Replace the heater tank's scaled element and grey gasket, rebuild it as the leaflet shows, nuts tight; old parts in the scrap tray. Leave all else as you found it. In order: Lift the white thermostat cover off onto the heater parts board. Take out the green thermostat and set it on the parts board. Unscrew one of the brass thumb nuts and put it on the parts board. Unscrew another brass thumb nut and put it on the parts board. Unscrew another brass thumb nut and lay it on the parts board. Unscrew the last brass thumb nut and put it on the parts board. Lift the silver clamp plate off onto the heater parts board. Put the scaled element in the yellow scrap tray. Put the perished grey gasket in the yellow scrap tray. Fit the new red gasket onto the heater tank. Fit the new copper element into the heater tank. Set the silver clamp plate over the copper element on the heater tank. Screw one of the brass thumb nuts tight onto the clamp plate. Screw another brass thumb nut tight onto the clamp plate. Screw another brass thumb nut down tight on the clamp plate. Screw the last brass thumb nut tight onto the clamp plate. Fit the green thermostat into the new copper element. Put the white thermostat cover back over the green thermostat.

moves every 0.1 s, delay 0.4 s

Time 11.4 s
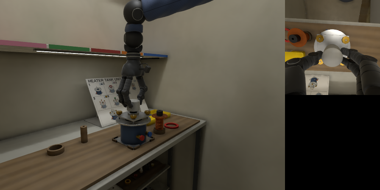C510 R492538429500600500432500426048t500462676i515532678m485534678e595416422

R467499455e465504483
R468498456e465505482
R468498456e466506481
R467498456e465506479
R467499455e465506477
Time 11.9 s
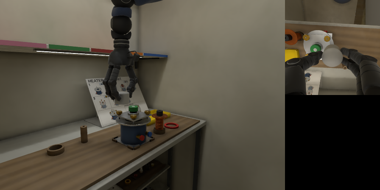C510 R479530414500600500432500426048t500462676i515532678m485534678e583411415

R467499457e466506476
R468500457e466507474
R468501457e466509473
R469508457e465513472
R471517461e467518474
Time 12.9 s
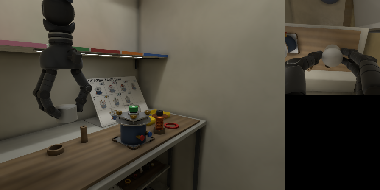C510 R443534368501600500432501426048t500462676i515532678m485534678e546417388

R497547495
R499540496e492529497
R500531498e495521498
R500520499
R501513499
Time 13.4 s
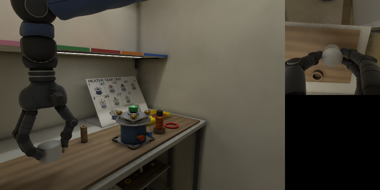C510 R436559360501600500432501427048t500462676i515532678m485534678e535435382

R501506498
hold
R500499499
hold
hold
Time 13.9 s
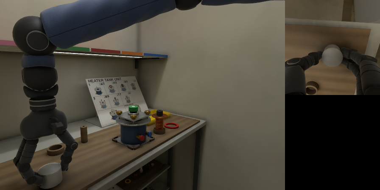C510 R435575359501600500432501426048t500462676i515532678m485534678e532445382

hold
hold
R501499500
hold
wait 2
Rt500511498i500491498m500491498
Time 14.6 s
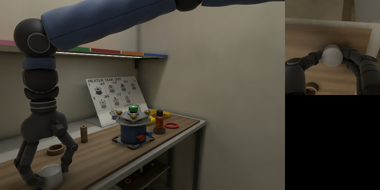C510 R435575359500600500432500426048t500462676i515532678m485534678e533445382

Rt500501500i500499500m500499500
Rt500499500i500501500m500501500
Rt500497500i500503500m500503500
Rt500497500i500504500m500504500
Rt500492500i500511500m500509500
Rt500494500i500511500
R500499498t500497500i500508500
Ri500503500
hold
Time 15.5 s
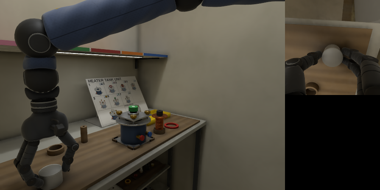C510 R436575359500600500432500426056t500458676i515536678m485538678e533445382

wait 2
R500495499
R500490499
R500483499
R501477499
R501467499500499501500
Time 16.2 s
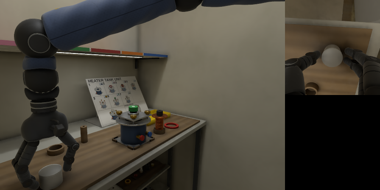C510 R436575359500600500432500426068t500454676i515545678m485544678e533445382

R502456500501499502500e507472502
R505449503503500502500e510465502
R508448508503501502500e514468506
R513452515502500502500e519472512
R519458523502500502500e526473518
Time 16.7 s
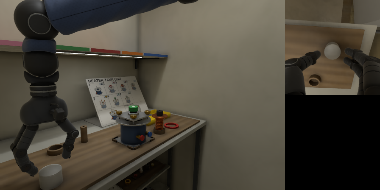C510 R436563359499600501433499426068t500454676i515545678m485544678e535439383

R525471531502500502500e530479523
R530484536502500502500
R532493539502500502500
R532497540503500502500
R532498540503500502500e535496526
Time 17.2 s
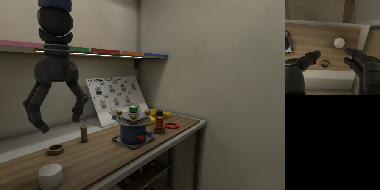C510 R443538368494600506433500426068t500454676i515545678m485544678e546420390

R533498539502500502500e536496525
R533498539502500502500e537498524
R533499540503500502500e537501523
R533499540503500503500e538502522
R533499540503500503500e540502521
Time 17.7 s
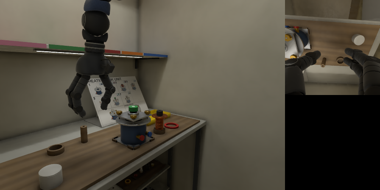C510 R460535390489599510433500426068t500454676i515545678m485544678e567415406

R533499540502500502500e540503520
R533498540502500502500e541504519
R531502536503501502500e537506516
R528509533503501502500e532509514
R518514522502500502500
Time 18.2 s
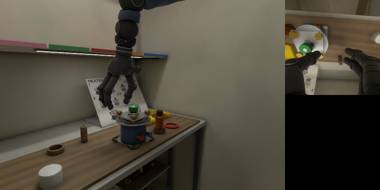C510 R479536413484598514433500426068t500454676i515545678m485544678e589413419

R508518509
R501518500
R499513498
R500507498
hold
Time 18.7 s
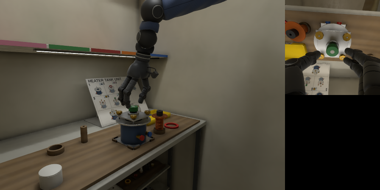C510 R492540430480596518433499426068t500454676i515545678m485544678e608416427

hold
hold
hold
hold
hold
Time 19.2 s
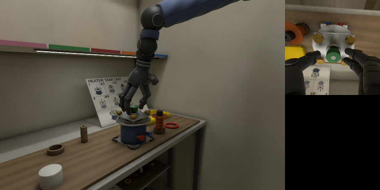C510 R492546430480596518433500426068t500454676i515545678m485544678e607420428

R500498498
hold
R499498498
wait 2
Rt500504500i500496500m500496500
Rt500505500i500495500m500495500
Rt500505500i500495500
Rt500505500i500495500m500495500
Rt500505500i500495500m500495500
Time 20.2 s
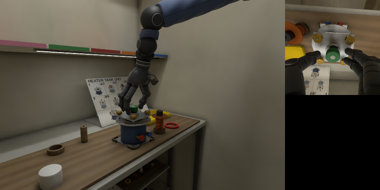C510 R492546430480596518433500426068t500454676i515545678m485544678e607420428

Rt500505500i500495500m500495500
Rt500505500i500495500m500495500
Rt500505500i500495500m500495500
Rt500505500i500495500m500495500
Rt500505500i500495500m500495500
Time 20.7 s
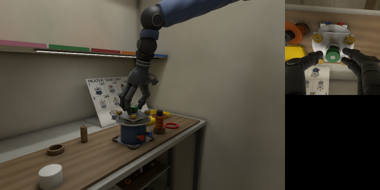C510 R492546430480596518433500426053t500462677i515537678m485537678e607420428

Rt500505500i500495500m500495500
Rt500505500i500495500m500495500
Rt500505500i500495500m500495500
Rt500501500i500499500m500499500
Rt500506498i500496499m500496499
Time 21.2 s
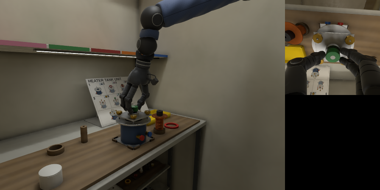C510 R492546430480596518433500426039t500469677i515530678m485530678e607420428

Rt500511496i500492497m500492497
Rt500514495i500489497m500489497
Ri500490497
R500497498t500514496i500489497m500489497
R501491498
R500483498e501492498
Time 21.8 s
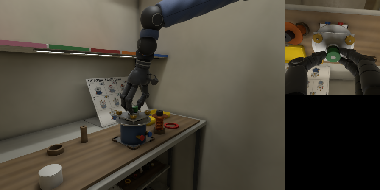C510 R492546430480596518433500426033t500472676i515527678m485528678e607420428

R500474498e503488497
R500467498e504486496
R501461499e506483495
R497458499e503482494
R482467497e486487491
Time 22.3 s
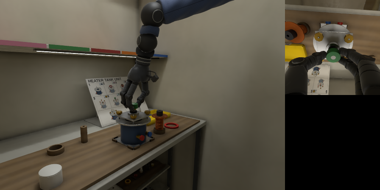C510 R492541430480596518433500426033t500472676i515527678m485528678e608418427

R464479494e466494487
R452491493e455501485
R449496493e452506484
R450498493e454508483
R452498494e454509481
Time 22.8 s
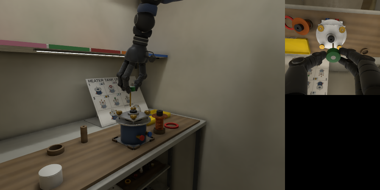C510 R487523429480596518433500426033t500472676i515527678m485528678e608408424

R451498493e452511479
R451500493e453512477
R454508493
R460518494
R474527497
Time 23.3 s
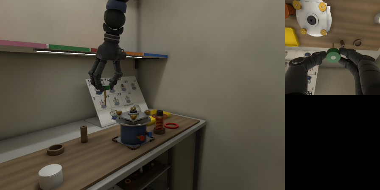C510 R460522427481597517432500426033t500472676i515527678m485528678e583409414

R486533498
R495530499
R500522499
R501513499
R500506498
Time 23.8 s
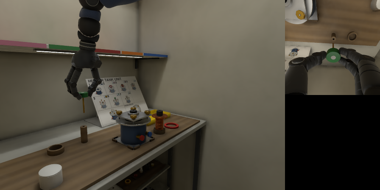C510 R439532425481597518432500426033t500472676i515527678m485528678e562418403

hold
hold
hold
hold
hold
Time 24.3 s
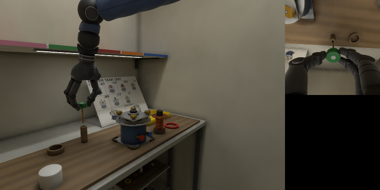C510 R438541424480596518433500426033t500472676i515527678m485528678e559425404

R501498499
hold
R501498499
hold
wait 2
R501503499e496504498
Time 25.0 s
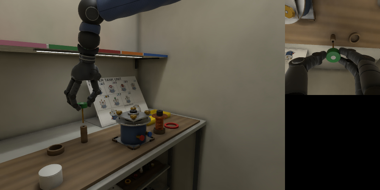C510 R438541425480596518433500426033t500472676i515527678m485528678e560425405

R501507499499500500500
R501508499
R501509499
R501512498
R500514498
R500519499
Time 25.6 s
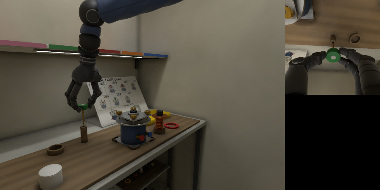C510 R439543425480597517433499426033t500472676i515527678m485528678e559426405

R500524499
R501525498e493518499
R500521498
R500515498
R501510498
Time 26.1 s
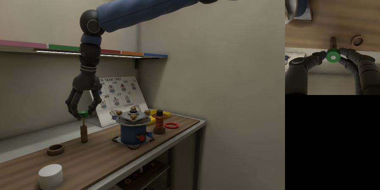C510 R439552425480597517433499426033t500472676i515527678m485528678e559431406

hold
hold
R500498498
hold
hold
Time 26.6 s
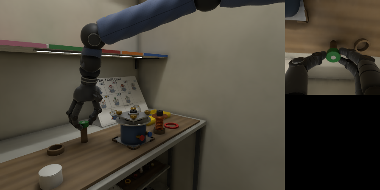C510 R439562425480597517433499426033t500472676i515527678m485528678e557437406

hold
Rt500507498i500495499m500494499
Rt500499500i500499500m500499500
Rt500498500i500502500m500502500
Rt500497500i500503500m500503500
Rt500498500i500504500m500504500
hold
Rt500498500m500501500
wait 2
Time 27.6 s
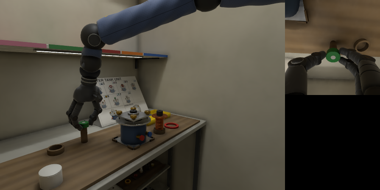C510 R439562425480597517433499426037t500470677i515529678m485529678e557438406

hold
R500492499499503500500
R500481499497508500500
R501470499495517501500
R503462499493527501500e500493498
R509460500491534500500e500492498
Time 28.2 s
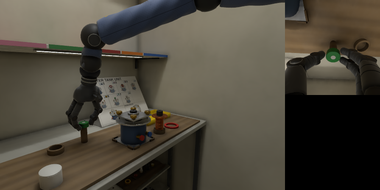C510 R439562425480597517432499427042t500467677i515532678m485532678e557438406

R517463501491536500500
R526472502491537499500
R534483503491537499500e518502514
R540492504492537498500e520495513
R542496504493537497500e520491511
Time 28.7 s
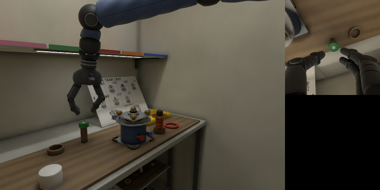C510 R442545425485598513407490464042t500467677i515532678m485532678e559433406

R541498503493537497500e521491511
R542501503494537496500e521491510
R537507503495536496500e516499509
R527516502496532496500e510514509
R516520500497523497500e501520506
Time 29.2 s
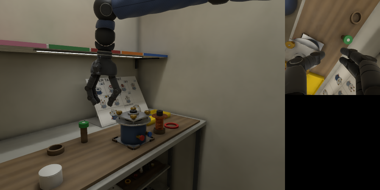C510 R461538427493600506406491533042t500467677i515532678m485532678e572429414

R507518499498511498500
R502511499
R501506498
R501504498
hold
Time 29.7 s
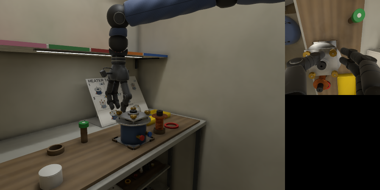C510 R476546429500600500437499578042t500467677i515532678m485532678e581430420

hold
hold
hold
hold
R500498498
hold
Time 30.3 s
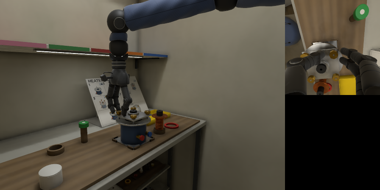C510 R476549429500600500438500578042t500467677i515532678m485532678e581433420

R500498498
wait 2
Rt500505500i500495500m500494500
hold
Rt500505500i500495500m500494500
Rt500505500i500494500m500494500
Rt500505500i500495500m500494500
Rt500505500i500495500m500494500
Rt500505500i500494500m500494500
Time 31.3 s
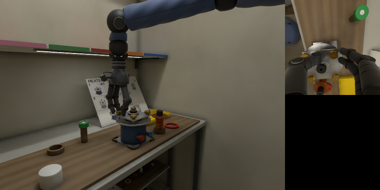C510 R476549429500600500438500578034t500471677i515528678m485527678e581433420

Rt500505500i500495500m500499500
Rt500505500i500494500
Rt500502500i500494500m500500499
Rt500506498i500494498m500492498
Rt500512495i500490496m500487496
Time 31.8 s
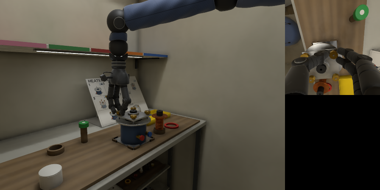C510 R476549429500600500438500578020t500478677i515521678m485521679e581433420

R500499499500488500500t500513494i500489495m500486496
R500498499501468500500t500514495i500489496e494492495
R501498499501454500500t500517493i500487495m500486495
R501498499501449500500t500519492i500486494m500486495e492485492
R500498499500448500500t500519492i500485494m500486495
R500498498500448500500i500484494m500489496e492485491
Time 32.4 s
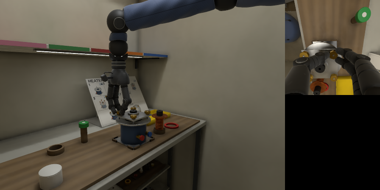C510 R476549429500600500428500569015t500480676i515518678m485518678e580432420

R500498498500448500500i500483493
R500498498501447500500
R500498497500448500500e491485489
R500498497500448500500
R500498497500446500500
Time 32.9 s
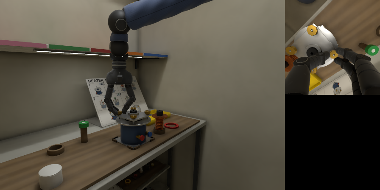C510 R477549430500600501402500482012t500482676i515518678m485515678e579423417

R500497497500446500500e488484486
R501498497501445500500
R501498497501448500500
R501498497500451500500e485488484
R501498498500452499500e489491487
